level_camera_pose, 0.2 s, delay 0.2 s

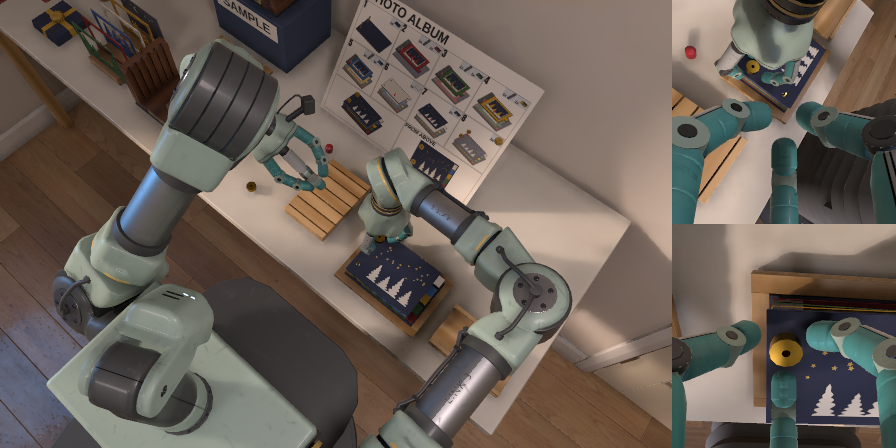R 109 942 412, 0 100 0, 40 0 -92, 35, tips 0 -25 147, 22 13 146, -22 13 147. L -17 767 442, 66 67 -34, 26 -63 -73, 19, tips 0 18 147, 15 -9 147, -15 -9 147. Base. Camera 1802, 2 91 42, 100 -2 0
R527736353500600500540500408035t500500500i500500500m500500500 L496692361566567466526437427019t500500500i500500500m500500500 B500500500

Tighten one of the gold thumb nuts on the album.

R527736353500600500599500484035i501501500m501500500 L496692361566567466526437427020
